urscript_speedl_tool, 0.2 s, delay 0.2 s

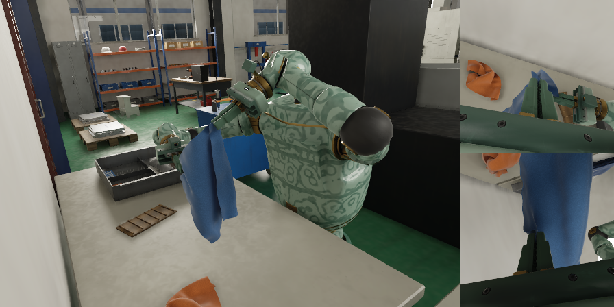R -152 310 802, 39 23 -89, 92 1 40, 2. L -42 169 736, -80 52 -31, -47 -21 86, 3. Base. Camera 570, -2 32 95, 100 7 0

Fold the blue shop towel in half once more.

speedl(in_tool([-0.018, 0.014, -0.064, -0.06, 0.42, -0.01]), a=5) # right
rq_move(255) # right
speedl(in_tool([-0.028, -0.033, 0.022, -0.07, -0.35, -0.40]), a=5) # left
rq_move(248) # left
set_base([0.000, 0.000, 0.00])
